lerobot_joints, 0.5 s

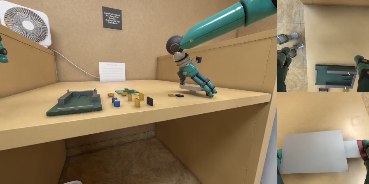R joints 114 117 -104 111 -110 94 45, 332 -639 882, -22 -57 -79, -90 43 -6, 126, tips 0 -84 138, 12 81 141, -12 82 140. L joints 149 34 -112 67 -47 81 27, 561 -4 1001, 0 0 -100, 90 -43 0, 126, tips 0 75 145, 12 -74 147, -12 -74 147. Torso joints 381. Head -46 10. Camera 160 -67 961, 69 -70 -17, -72 -70 0
{"right_j1.pos": 113.8, "right_j2.pos": 117.2, "right_j3.pos": -104.2, "right_j4.pos": 111.0, "right_j5.pos": -110.1, "right_j6.pos": 94.0, "right_j7.pos": 45.3, "right_grip.pos": 100, "right_thumb_x.pos": 0.0, "right_thumb_y.pos": -84.5, "right_thumb_z.pos": 138.4, "right_index_x.pos": 11.5, "right_index_y.pos": 81.3, "right_index_z.pos": 141.4, "right_middle_x.pos": -11.5, "right_middle_y.pos": 82.1, "right_middle_z.pos": 140.4, "left_j1.pos": 149.0, "left_j2.pos": 34.0, "left_j3.pos": -111.7, "left_j4.pos": 66.8, "left_j5.pos": -47.0, "left_j6.pos": 81.2, "left_j7.pos": 26.6, "left_grip.pos": 100, "left_thumb_x.pos": 0.0, "left_thumb_y.pos": 75.1, "left_thumb_z.pos": 145.4, "left_index_x.pos": 11.5, "left_index_y.pos": -74.1, "left_index_z.pos": 146.5, "left_middle_x.pos": -11.5, "left_middle_y.pos": -74.1, "left_middle_z.pos": 146.5, "t1.pos": 380.8, "pan.pos": -45.7, "tilt.pos": 9.9}

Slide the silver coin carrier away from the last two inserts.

{"right_j1.pos": 113.5, "right_j2.pos": 116.5, "right_j3.pos": -104.3, "right_j4.pos": 110.2, "right_j5.pos": -109.6, "right_j6.pos": 94.3, "right_j7.pos": 44.8, "right_grip.pos": 100, "right_thumb_x.pos": 0.0, "right_thumb_y.pos": -64.1, "right_thumb_z.pos": 146.0, "right_index_x.pos": 11.5, "right_index_y.pos": 64.8, "right_index_z.pos": 147.7, "right_middle_x.pos": -11.5, "right_middle_y.pos": 63.0, "right_middle_z.pos": 147.1, "left_j1.pos": 149.0, "left_j2.pos": 34.1, "left_j3.pos": -111.8, "left_j4.pos": 66.9, "left_j5.pos": -47.0, "left_j6.pos": 81.1, "left_j7.pos": 26.7, "left_grip.pos": 100, "left_thumb_x.pos": 0.0, "left_thumb_y.pos": 75.2, "left_thumb_z.pos": 145.4, "left_index_x.pos": 11.5, "left_index_y.pos": -74.1, "left_index_z.pos": 146.5, "left_middle_x.pos": -11.5, "left_middle_y.pos": -74.1, "left_middle_z.pos": 146.5, "t1.pos": 380.9, "pan.pos": -45.7, "tilt.pos": 9.9}
